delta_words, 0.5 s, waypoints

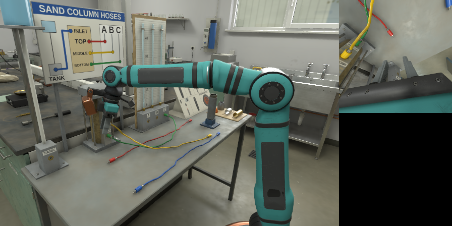R -260 377 775, -26 96 -12, 44 1 -90, 40. Base. Camera 1371, 1 36 93, 100 -4 0

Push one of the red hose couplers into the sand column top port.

R right 6 down 91 away 5 tipaway 19 ccw 22 tipright 25
